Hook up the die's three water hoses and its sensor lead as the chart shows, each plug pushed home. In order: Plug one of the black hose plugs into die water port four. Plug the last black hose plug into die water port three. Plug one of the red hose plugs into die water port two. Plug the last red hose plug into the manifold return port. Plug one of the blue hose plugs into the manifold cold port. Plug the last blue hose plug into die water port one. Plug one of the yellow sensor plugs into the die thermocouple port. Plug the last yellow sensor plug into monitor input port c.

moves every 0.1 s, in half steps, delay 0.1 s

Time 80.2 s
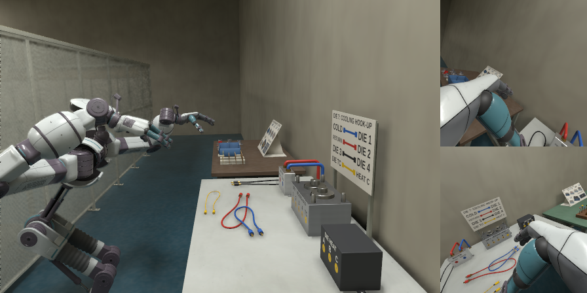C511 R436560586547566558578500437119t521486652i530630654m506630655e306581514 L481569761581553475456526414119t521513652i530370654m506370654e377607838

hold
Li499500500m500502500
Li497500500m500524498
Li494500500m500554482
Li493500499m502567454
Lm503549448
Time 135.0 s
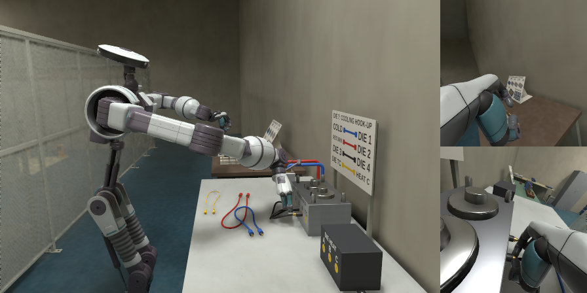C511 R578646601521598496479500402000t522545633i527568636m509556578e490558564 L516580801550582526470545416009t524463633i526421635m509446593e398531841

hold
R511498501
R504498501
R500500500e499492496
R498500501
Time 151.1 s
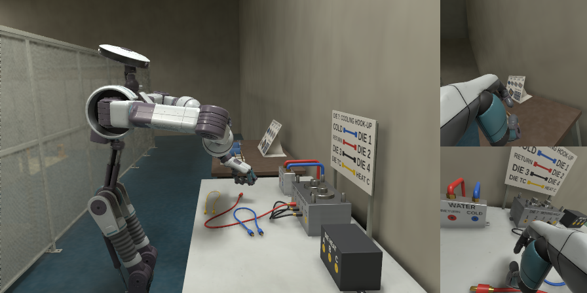C511 R532637672515597520587496451010t524536633i526580635m509554593e495542568 L517581801550583526470545416009t524463633i526421635m509446593e398531841

R468556552496454509500e507516519
R486562524500468506500e499522504
R498550507502482501500e497522495
R502526499502492501500
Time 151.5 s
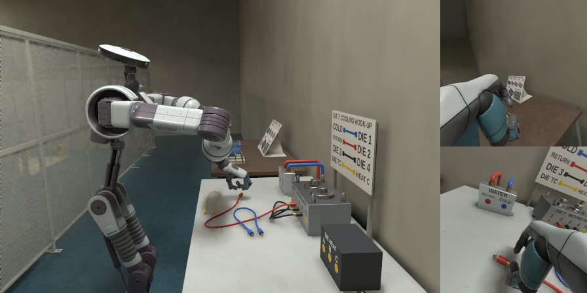C511 R526649681505598519597500477010t524536633i526580635m509554593e496544573 L517581802550583526470545416009t524463633i526421635m509446593e398531841

hold
hold
hold
hold
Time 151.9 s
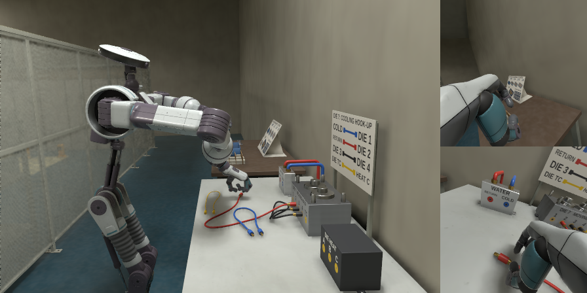C511 R526650681504598520598500479010t524536633i526580635m509554593e496545573 L517580801550583526470545416009t524463633i526421635m509446593e398531841

R499508502499510498500
R497518505499518498500
R496530507500514500500
R499532504500506500500
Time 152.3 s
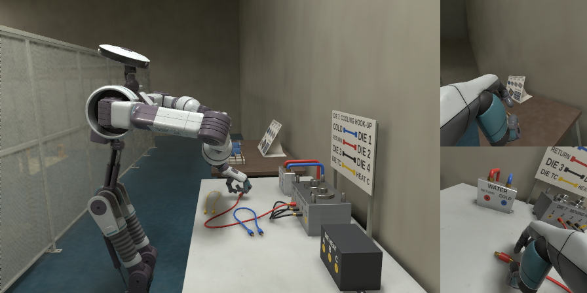C511 R526652681506598520596500473010t524536633i526580635m509554593e496548575 L517581801550583526470545416009t524463633i526421635m509446593e398531841

R500528500e500516508
R499520498e502508508
R500510500
hold
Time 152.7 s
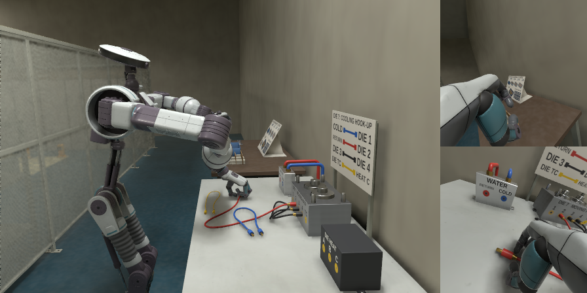C511 R526657681506598520596500471010t524536633i526580635m509554593e497552577 L517580801550583526470545416009t524463633i526421635m509446593e398531841

hold
Rt500502500i500498500
R500500500t500505500i501495500
hold
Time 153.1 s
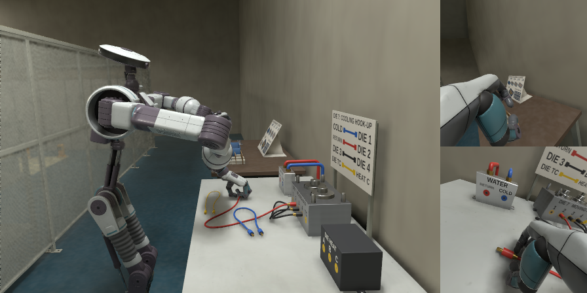C511 R526658682506598520596500471009t524537633i526579635m509554593e497552577 L517581801550583526470545416009t524463633i526421635m509446593e398531841

Ri501495500
Rt500502500i500495500
Rt500502500i500495500
Rt500503500i501495500
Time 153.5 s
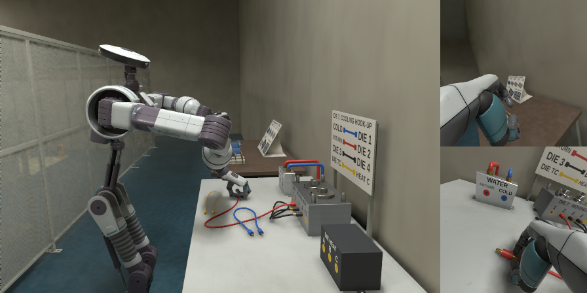C511 R526658682506598520596500471002t524541633i527573636m509554593e497552577 L517581801550583526470545416009t524463633i526421635m509446593e398531841

Rt499500500i500500499
Rt501508496i502492495m500500498
Rt502517491i503484490m500499496
Rt504524486i505478486
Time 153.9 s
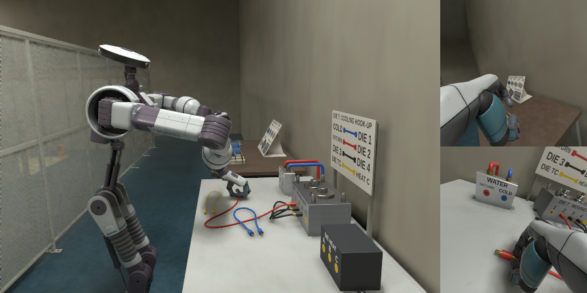C511 R526658682506598520596500471000t524544633i528569634m509555592e497552577 L517581801550583526470545416009t524463633i526421635m509446593e398531841

Rt503524486i504478486m500500496
Rt504523487m500500496
Rm500500496
Rt504524486i505478485m500500496
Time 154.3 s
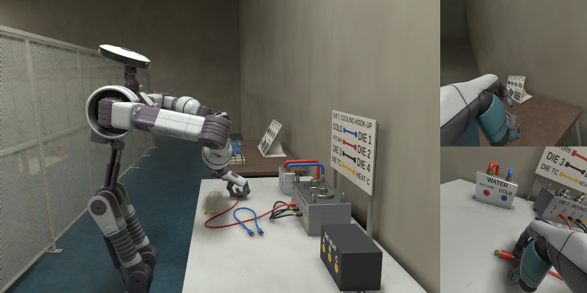C511 R526658682506598520596500471000t524545633i528568634m509554587e497552577 L517581801550583526470545416009t524463633i526421635m509446593e398531841

R500496500m500500496
R500476500
R502452501500502500500i505477485m500500496e500472494
R509430512501512502500e506462509
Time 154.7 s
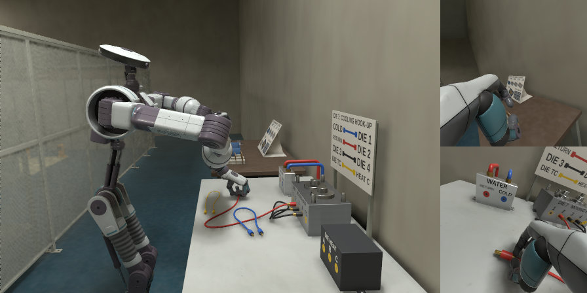C511 R526655682506598520596500471000t524545633i527568634m509554582e497552577 L517581801550583526470545416009t524463633i526421635m509446593e398531841

R519426524501526504500e514466529
R529440538502538506500t504525486m500502498e520486551
R537460546502546508500e520504567
R539476552505548509500e518516576
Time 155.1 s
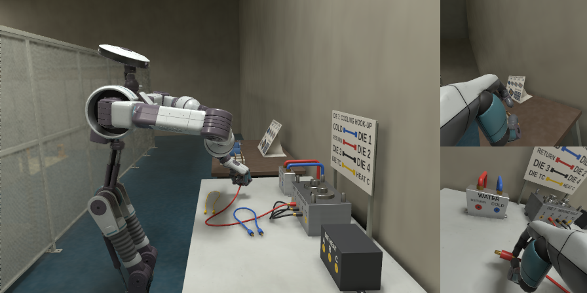C511 R530642687508598520588503452000t524545633i528568635m509555579e499546581 L517581801550583526470545416009t524463633i526421635m509446593e398531841

R539484552504550507500e517520578
R538488550505550505500e513526579
R538492550505550505500e509528578
R538494550505550505500e507528579
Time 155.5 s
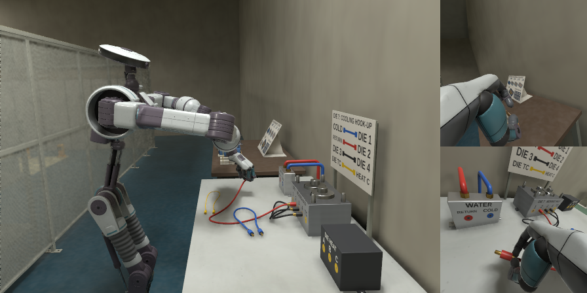C511 R537639696509597521569509428000t524545633i528568635m509556578e502550596 L517581801550583526470545416009t524463633i526421635m509446593e398531841

R538500550505548505500e503530580
R538504550507548504500e500532579
R540504549507550502500e496528580
R538512548509550502500e493530583
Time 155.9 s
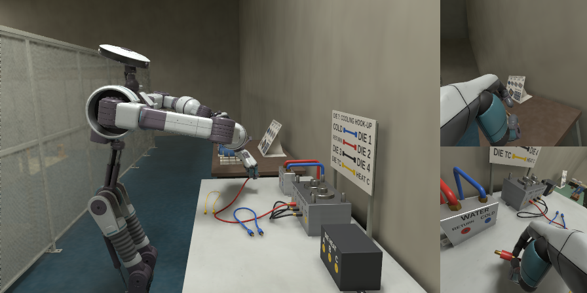C511 R547638707513596523536517408000t524545633i528568635m509556578e503556612 L517580801550583526470545416009t524463633i526421635m509446593e398531841

R540514547508548500500
R544514542508544498500
R542522534506540498500e481550567
R538524519506530498500e482548548
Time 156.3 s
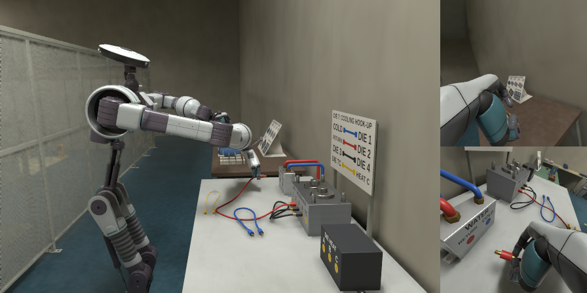C511 R554641715519596522507521403000t524545633i528568635m509556578e501562629 L517580801550583526470545416009t524463633i526421635m509446593e398531841

R529524507504520499500
R523512500503510497500
R510512499501506498500
R504506499
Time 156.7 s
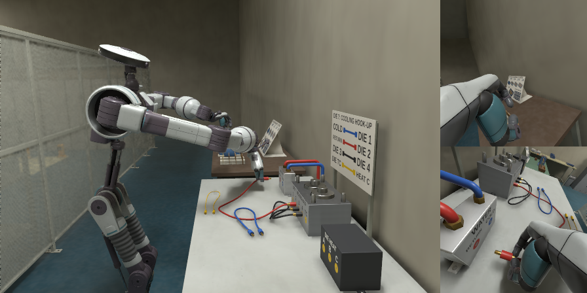C511 R561645718522595522491524403000t524545633i528568635m509556578e498569637 L517581801550583526470545416009t524463633i526421635m509446593e398531841

R502500501
hold
hold
hold
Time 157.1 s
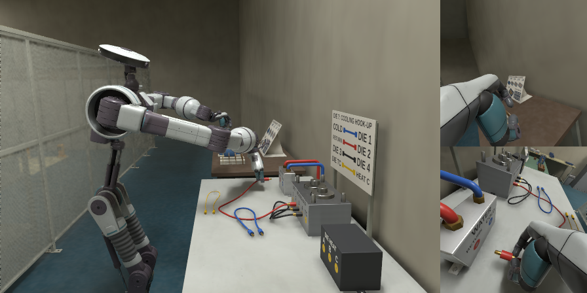C511 R561646718523595522490524404000t524545633i528568635m509556578e497569637 L517581801550583526470545416009t524463633i526421635m509446593e398531841

R520502497
R538504494501500502500
R547504496
R543502499
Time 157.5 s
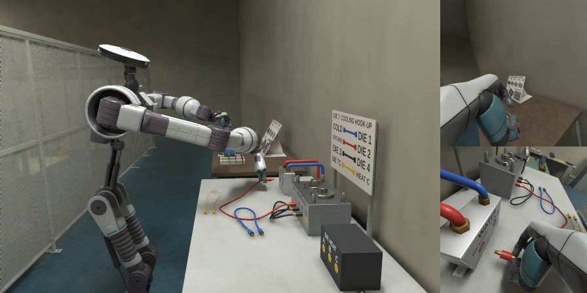C511 R566646717522595522490524404000t524545633i528568635m509556578e497569639 L517580801550583526470545416009t524463633i526421635m509446593e398531841

R527500499500500500500
R510498499
hold
hold
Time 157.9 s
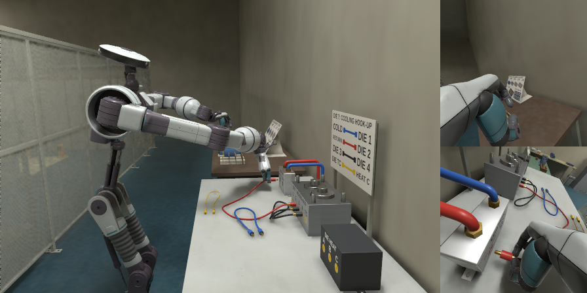C511 R571647717522595522490524404000t524545633i528568635m509556578e497568643 L517581802550583526470545416009t524463633i526421635m509446593e398531841

R508500500
R515500500
R515498500
R512498499
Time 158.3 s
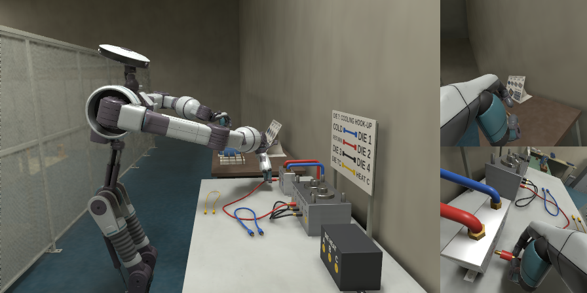C511 R573647717522595522490524404000t524545633i528568635m509556578e496568644 L517581801550583526470545416009t524463633i526421635m509446593e398531841

R510500499
R508500500
R504500501
hold
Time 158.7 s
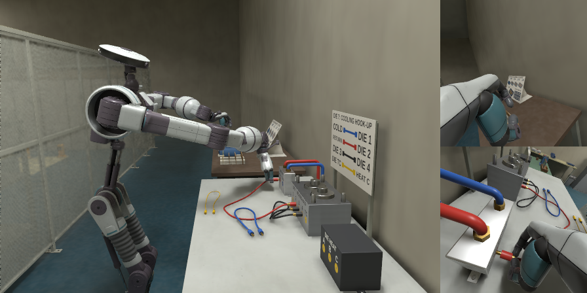C511 R574646717522595522490524404000t524545633i528568635m509556578e496567645 L517581801550583526470545416009t524463633i526421635m509446593e398531841

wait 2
R506500500
R513500501
R515500500500502500500
R516500500
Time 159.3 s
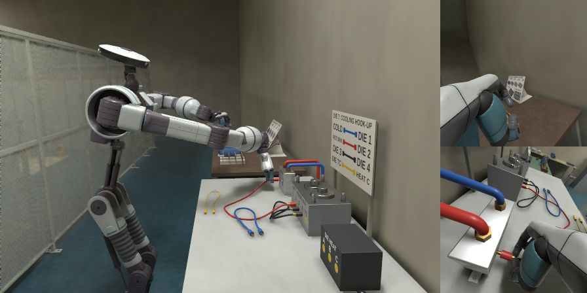C511 R575646717522595522490524404000t524545633i527568635m509556578e496567647 L517580801550583526470545416009t524463633i526421635m509446593e398531841

R514502498
R518500497
R520500497
R524500496
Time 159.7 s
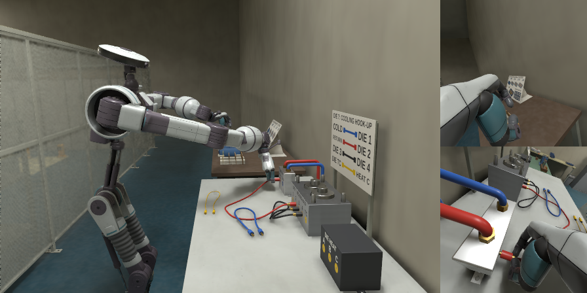C511 R576646717522595522489524404000t524546633i527569635m509556578e495567649 L517580801550583526470545416009t524463633i526421635m509446593e398531841

R526500495
R524500496
hold
Rt505524485i506475484
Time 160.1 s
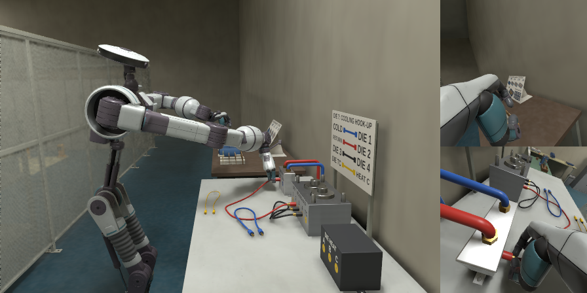C511 R578646717522595522489525404000t523546633i527569636m509556578e495567650 L516580801550582526470545416009t524463633i526421635m509446593e398531841

R524502496
hold
R506504500 L506504500
R506504498
R506504498
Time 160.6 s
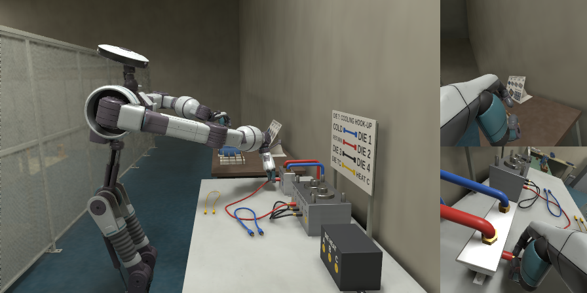C511 R578646717522595522489525404000t523546633i527569636m509556578e495567649 L516580801551582526470545416009t524463633i526421635m509446593e398531841

hold
hold
hold
R503502497
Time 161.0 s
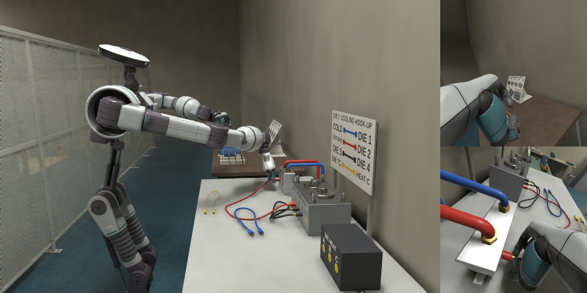C511 R577646717522595522489525404000t523546633i527569636m509556578e495567649 L517580801550583526470545416009t524463633i526421635m509446593e398531841

R499502498
R498502499
hold
hold
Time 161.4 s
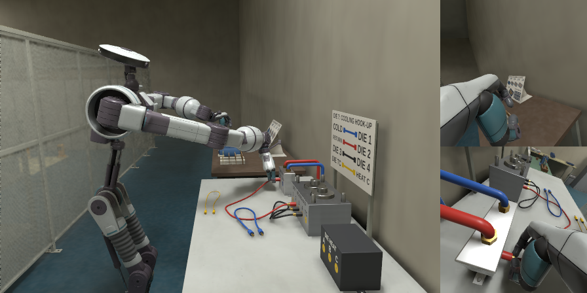C511 R577646717522595522489525404000t524546634i527569636m509556578e495567648 L517581801550583526470545416009t524463633i526421635m509446593e398531841

Ri506475483
Rt503518489i504483488m500499503
Rt502504497i501498496m500498509
Rt501493499i499509499m500499508
R498500501t501492501i499511500m500498510 L500498500
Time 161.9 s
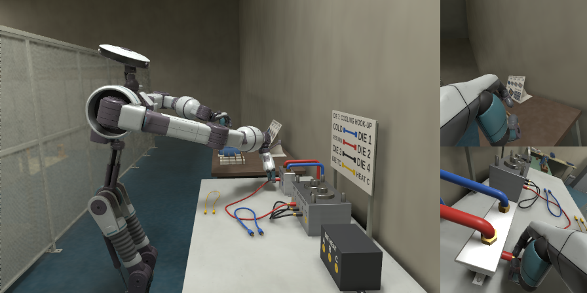C511 R577646717522595522489524404000t524545633i527569635m509555582e495567648 L517581801550583526470545416009t524463633i526421635m509446593e398531841

Rt500492501i498511501m500500507
Ri499504501
Rt500499499
R501500502
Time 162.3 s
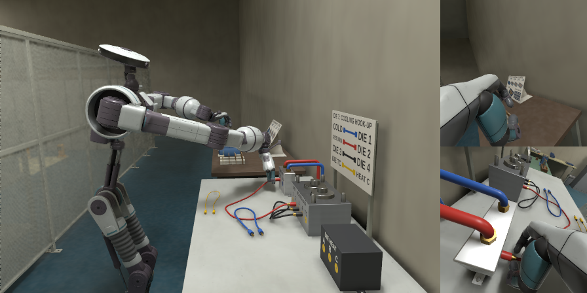C511 R577646717522595522489524404010t524537634i526580635m509554592e495567648 L517580801550583526470545416009t524463633i526421635m509446593e398531841

Rt500501500i500499500
hold
hold
R484476500
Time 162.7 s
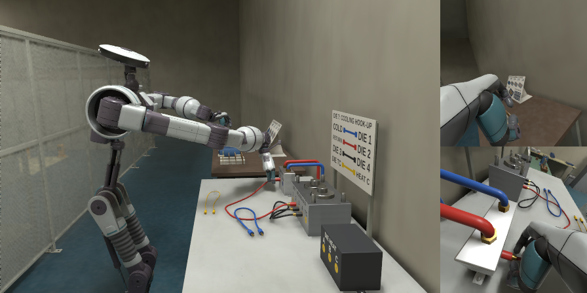C511 R577647717522595522489524404009t524537633i526579636m509554592e495567649 L517580801550583526470545416009t524463633i526421635m509446593e398531841

R465452495
R452428474496498499500
R444424445490496501500e526472410
R447430417484494500500e523468401
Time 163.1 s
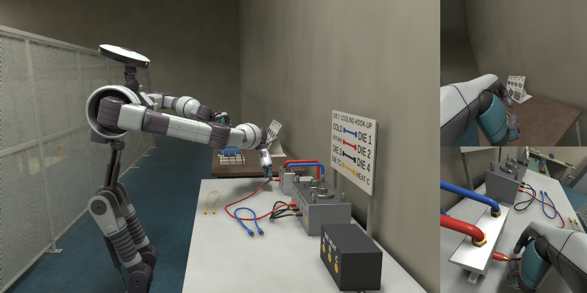C511 R571638715523595521490524403009t524538634i526579636m509554593e498566640 L517580802550583526470544416009t524463633i526421635m509446593e398531841

R456442398480494501500e519468400
R462454388478494502500e513474401
R467456385478494502500e510466404
R467458385475492500500e508440407
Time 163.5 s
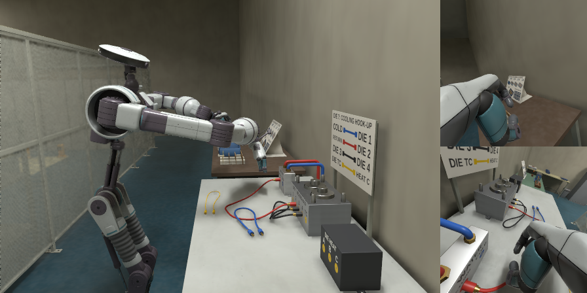C511 R562626696524597510494512401009t524538634i526579636m509554593e502559619 L517580801550583526470544416009t524463633i526421635m509446593e398531841

R466456383475492500500e508412413
R465456383475492500500e503402418
R466456383477494500500e496402422
R466456383475494498500e491404426
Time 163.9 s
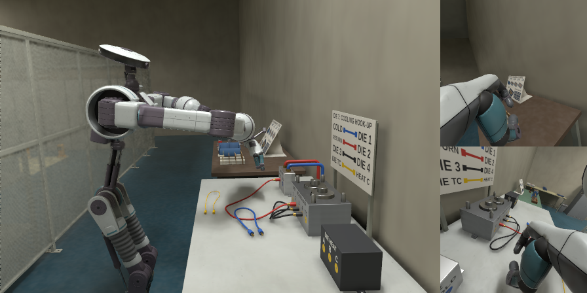C511 R556618675525597498499498400009t524538634i526579636m509554593e503545600 L517580801550583526470545416009t524463633i526421635m509446593e397531841

R466458383475492498500e486404431
R466458383477492498500e480408433
R466456381477494498500e475416430
R466456381479494497500e470428425
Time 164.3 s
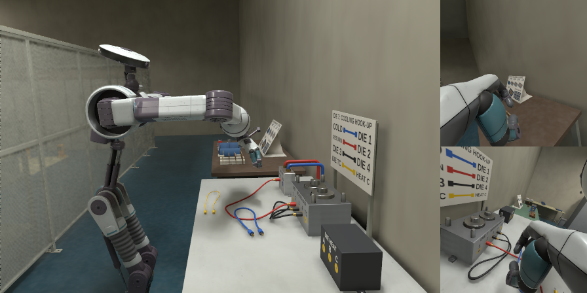C511 R549608649529594483506480402009t524538634i526579636m509554593e500525585 L517580801550583526470545416009t524463633i526421635m509446593e398531841

R464460381481492499500e461438417
R465460379487492497500e452444407
R465464377489492497500e444452399
R463470377493492498500e434464393
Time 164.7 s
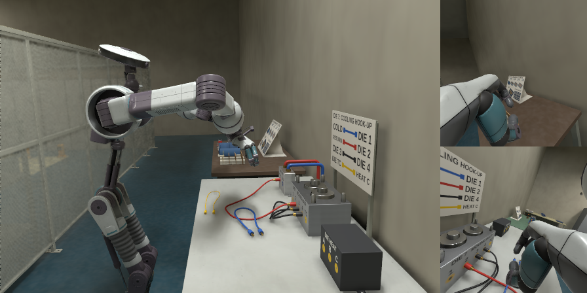C511 R542599624533591474511469406009t524538634i526579636m509554593e493512568 L517580801550582526470545416009t524463633i526421635m509446593e397531841

R465464379495492497500e422466388
R464466379497492497500e412470387
R461474378497492497500e404480387
R464466379497490497500e388482385
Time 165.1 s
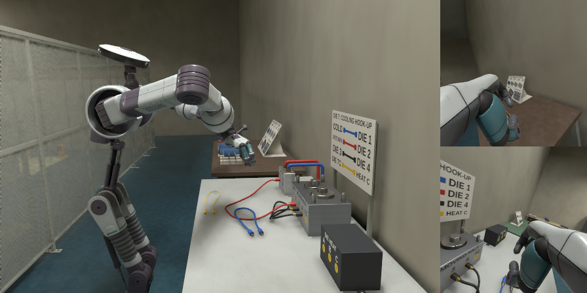C511 R535593599537589473516465408009t524538634i526579636m509554593e477505545 L517581801550583525470544416009t524463633i526421635m509446593e398531841

R464468379497490497500e380492391
R464470379497492497500e370502394
R465468379498492494500e354516394
R465470385498490494500e346532403
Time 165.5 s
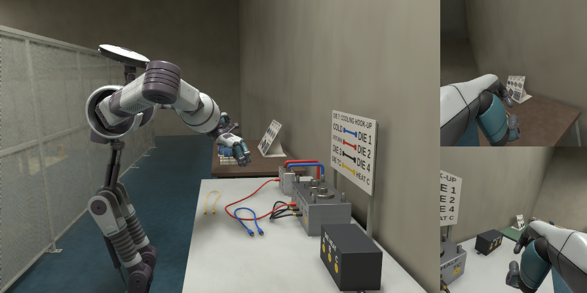C511 R528587574541588474522463410009t524538634i526579636m509554593e453503522 L517580801550583525470544416009t524463633i526421635m509446593e397531841

R466470389499490496500
R468472397497492495500
R472482404497492495500
R478492425494490493500
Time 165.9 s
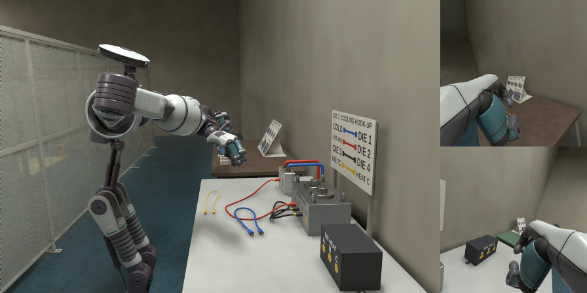C511 R521580551544586476527462412009t524538634i526579636m509554593e421513504 L517580801550583525470544416009t524463633i526421635m509446593e397531841

R486502448492488492500
R493510473492490492500
R499506490
hold
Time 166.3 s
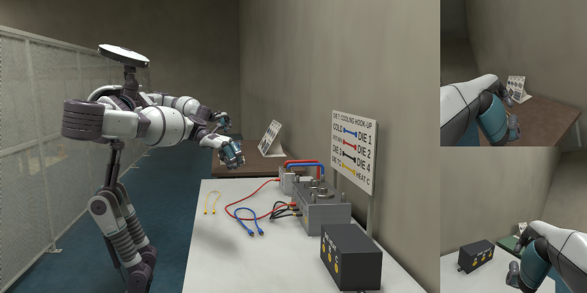C511 R517580539550583475531457416009t524538634i526579636m509554593e400529498 L517580801550583526470545416009t524463633i526421635m509446593e398531841

R501500502
hold
B500499500
B499497500
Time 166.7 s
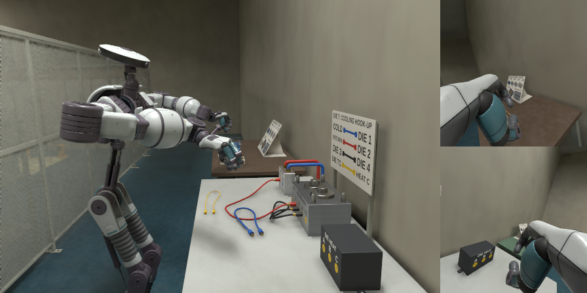C511 R518580540551583475531456416009t524538634i526579636m509554593e400530497 L517580802550583526470544416009t524463633i526421635m509446593e398531841

B499493500
B499490500
B498486500
R501502496 B498483500
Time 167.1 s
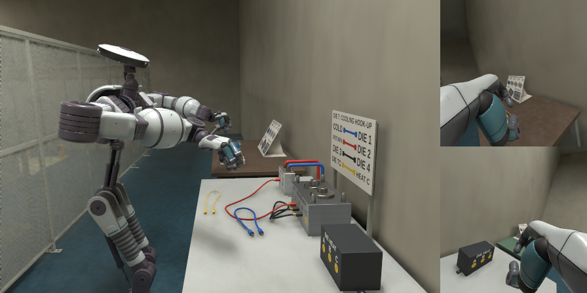C511 R517580538551583475531455416009t524538634i526579636m509554593e399530495 L517581800550583526470544416009t524463633i526421635m509446593e397531839

B497479500
B497477500
B496474500
B497471501
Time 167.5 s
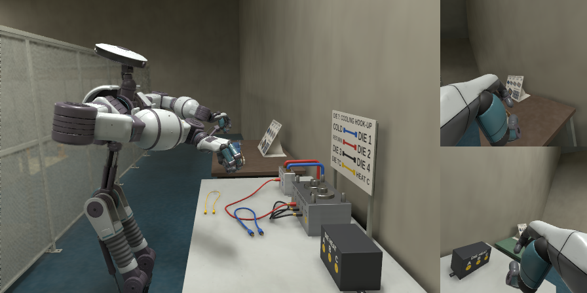C511 R516580530551583475531456416009t524538634i526579636m509554593e398530487 L516580793550583526470544416009t524463633i526421635m509446593e396531831

B496468501
B496466500
B495465500
B495463500
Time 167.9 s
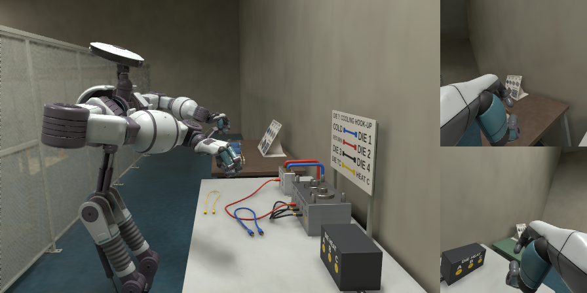C511 R515580519551583475531456416009t524538634i526579636m509554593e397530475 L514580781550583526470544416009t524463633i526421635m509446593e395531819

B495461501
B495460500
B495459500
B495459500
